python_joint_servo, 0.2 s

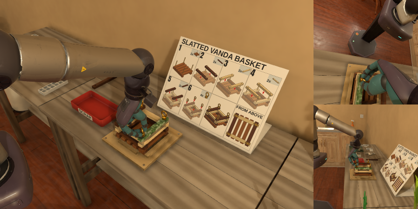R joints 56 38 60 96 -27 74 -156, 487 -106 116, 45 -5 -89, -86 24 -45, 6, tips 15 37 124, 23 57 125, 6 58 125, -10 43 56, -22 42 51. Torso joints 580. Base. Camera 189 -617 672, 46 65 -61, 81 -58 -1
arm.servo_j([0.982, 0.660, 1.040, 1.681, -0.477, 1.296, -2.731])
arm.gripper.move(0.006)
arm.move_thumb(0.015, 0.037, 0.124)
arm.move_index(0.023, 0.057, 0.125)
arm.move_middle(0.006, 0.058, 0.125)
arm.move_ring(-0.010, 0.043, 0.056)
arm.move_little(-0.022, 0.042, 0.051)
torso.move(0.580)
base.move(0.000, 0.000, 0.000)

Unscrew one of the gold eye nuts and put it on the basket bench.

arm.servo_j([0.972, 0.650, 1.026, 1.680, -0.464, 1.283, -2.669])
arm.gripper.move(0.008)
arm.move_thumb(0.015, 0.035, 0.124)
arm.move_index(0.023, 0.059, 0.125)
arm.move_middle(0.006, 0.060, 0.125)
arm.move_ring(-0.010, 0.042, 0.056)
arm.move_little(-0.021, 0.041, 0.052)
